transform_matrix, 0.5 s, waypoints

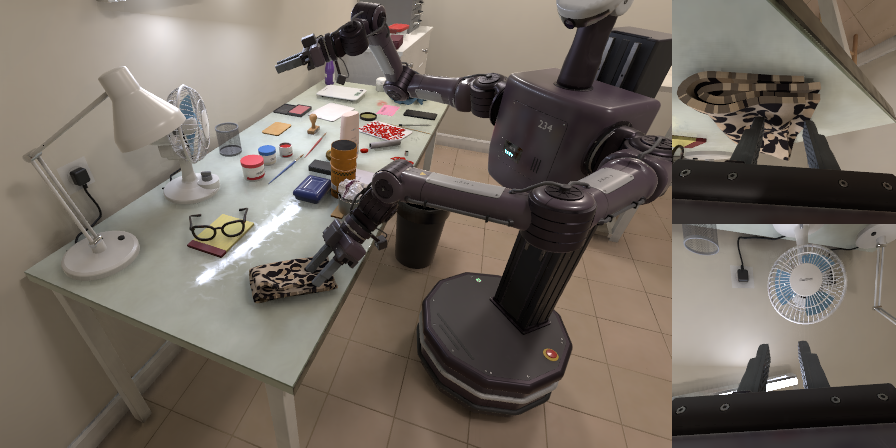R 616 -448 355, 87 -35 -34, 37 93 0, 30. L 695 32 38, 72 4 -70, 5 99 11, 42. Camera 878 604 631, -30 -74 -60, -93 37 1
right matrix: -0.314 0.372 0.873 0.616 0.129 0.928 -0.349 -0.448 -0.940 0.003 -0.340 0.355; gripper: 0.030
left matrix: -0.694 0.054 0.718 0.695 0.115 0.993 0.036 0.032 -0.711 0.108 -0.695 0.038; gripper: 0.042

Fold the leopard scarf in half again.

left matrix: -0.705 0.054 0.707 0.695 0.044 0.999 -0.032 0.033 -0.708 0.009 -0.706 0.062
